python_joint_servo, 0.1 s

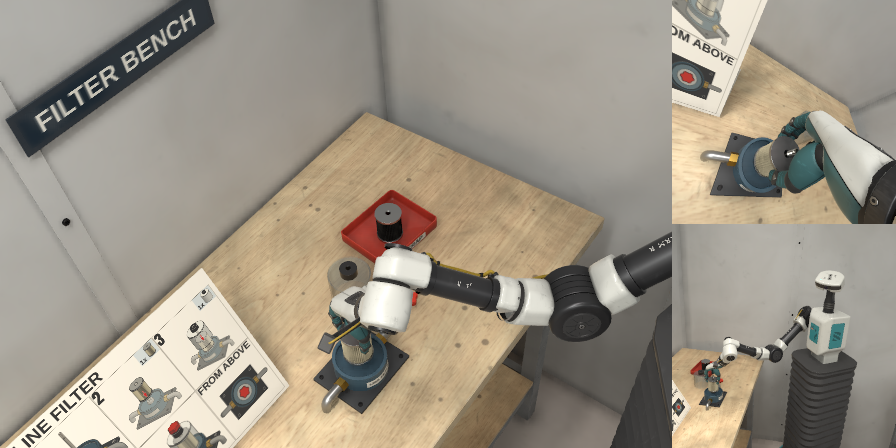R joints 46 -9 71 144 92 -134, 638 -125 123, 0 0 -100, 63 -77 0, 46, tips 14 15 124, 24 75 125, 7 77 126, -10 43 56, -22 42 51. Torso joints 451. Base. Camera 454 576 1254, 16 -64 -75, -99 -11 -12
arm.servo_j([0.799, -0.162, 1.235, 2.507, 1.614, -2.331])
arm.gripper.move(0.046)
arm.move_thumb(0.014, 0.015, 0.124)
arm.move_index(0.024, 0.075, 0.125)
arm.move_middle(0.007, 0.077, 0.126)
arm.move_ring(-0.010, 0.043, 0.056)
arm.move_little(-0.022, 0.042, 0.051)
torso.move(0.451)
base.move(0.000, 0.000, 0.000)

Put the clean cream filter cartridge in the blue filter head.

arm.servo_j([0.792, -0.163, 1.227, 2.506, 1.602, -2.323])
arm.gripper.move(0.031)
arm.move_thumb(0.018, 0.050, 0.115)
arm.move_index(0.022, 0.057, 0.121)
arm.move_middle(0.006, 0.059, 0.120)
arm.move_little(-0.021, 0.042, 0.051)
